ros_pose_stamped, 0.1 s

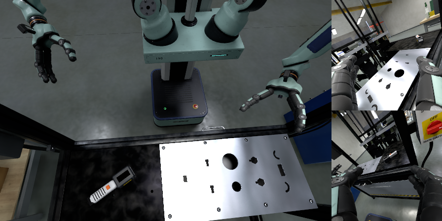R 325 -570 226, 87 39 -30, 18 -82 -54, 127, tips 0 -76 177, 15 73 179, -15 73 179. L 572 201 194, 77 -64 -7, -61 -68 -40, 152, tips 0 92 177, 15 -91 178, -15 -91 178. Camera 763 -213 724, -41 6 -91, 9 100 2
right_pose: {position: {x: 0.3253, y: -0.5700, z: 0.2259}, orientation: {x: -0.802, y: 0.076, z: -0.517, w: 0.290}}
right_gripper: {position: 0.1272}
right_thumb: {thumb_x: 0.0000, thumb_y: -0.0762, thumb_z: 0.1772}
right_index: {index_x: 0.0152, index_y: 0.0735, index_z: 0.1786}
right_middle: {middle_x: -0.0152, middle_y: 0.0735, middle_z: 0.1786}
left_pose: {position: {x: 0.5717, y: 0.2007, z: 0.1936}, orientation: {x: 0.623, y: -0.387, z: 0.674, w: 0.095}}
left_gripper: {position: 0.1523}
left_thumb: {thumb_x: 0.0000, thumb_y: 0.0920, thumb_z: 0.1766}
left_index: {index_x: 0.0152, index_y: -0.0906, index_z: 0.1780}
left_middle: {middle_x: -0.0152, middle_y: -0.0906, middle_z: 0.1780}

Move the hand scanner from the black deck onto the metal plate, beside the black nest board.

right_pose: {position: {x: 0.3690, y: -0.5454, z: 0.2069}, orientation: {x: -0.825, y: 0.097, z: -0.468, w: 0.301}}
right_gripper: {position: 0.1134}
right_thumb: {thumb_x: 0.0000, thumb_y: -0.0702, thumb_z: 0.1762}
right_index: {index_x: 0.0152, index_y: 0.0635, index_z: 0.1776}
right_middle: {middle_x: -0.0152, middle_y: 0.0635, middle_z: 0.1776}
left_pose: {position: {x: 0.5473, y: 0.2109, z: 0.1706}, orientation: {x: 0.620, y: -0.384, z: 0.675, w: 0.115}}
